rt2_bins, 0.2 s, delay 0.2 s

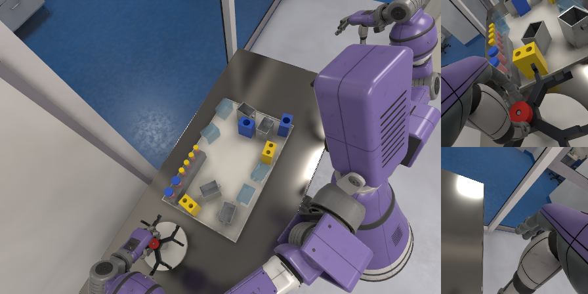R 323 -517 283, 0 0 -100, 96 -27 0, 96, tips 15 -12 123, 21 106 124, 4 106 125, -12 107 122. L 430 496 144, 1 0 -100, -36 93 -1, 27, tips 18 -26 124, 26 -70 126, 5 -66 125, -10 -43 56. Base. Camera 150 319 1030, 34 -25 -91, -76 -64 -11

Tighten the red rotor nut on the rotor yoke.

0 128 128 128 128 128 128 0 128 128 128 128 128 128 128 128 128 128 128 128 128 116 143 128 128 135 143 128 135 128 127 123 128 128 121 128 128 130 131 128 128 128
